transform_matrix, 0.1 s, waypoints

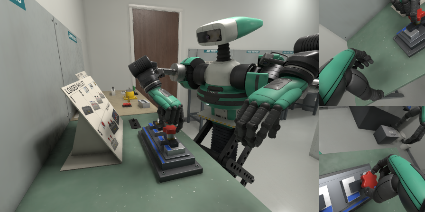R 494 101 123, 1 -1 -100, -38 93 -1, 17, tips 14 26 124, 16 72 125, 6 44 66, -9 40 58, -21 39 53. L 440 345 171, 0 0 -100, -94 35 0, 72, tips 15 -3 125, 21 -90 125, 4 -91 126, -13 -91 122, -28 -92 108. Base. Camera 825 486 335, -58 -77 -26, -80 60 0
right matrix: -0.925 -0.379 0.006 0.494 -0.379 0.925 -0.012 0.101 -0.001 -0.013 -1.000 0.123; gripper: 0.017; thumb: 0.014 0.026 0.124; index: 0.016 0.072 0.125; middle: 0.006 0.044 0.066; ring: -0.009 0.040 0.058; little: -0.021 0.039 0.053
left matrix: -0.351 -0.936 0.003 0.440 -0.936 0.351 -0.003 0.345 0.001 -0.004 -1.000 0.171; gripper: 0.072; thumb: 0.015 -0.003 0.125; index: 0.021 -0.090 0.125; middle: 0.004 -0.091 0.126; ring: -0.013 -0.091 0.122; little: -0.028 -0.092 0.108
base: 0.000 0.000 0.000

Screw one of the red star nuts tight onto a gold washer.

right matrix: -0.982 -0.187 0.001 0.492 -0.187 0.982 -0.004 0.102 0.000 -0.004 -1.000 0.123; gripper: 0.003; thumb: 0.019 0.058 0.112; index: 0.019 0.045 0.116; middle: 0.006 0.045 0.063; ring: -0.010 0.041 0.057; little: -0.021 0.040 0.052
left matrix: -0.351 -0.936 0.004 0.440 -0.936 0.351 -0.003 0.345 0.001 -0.005 -1.000 0.171; middle: 0.004 -0.090 0.126
base: 0.001 0.000 0.000
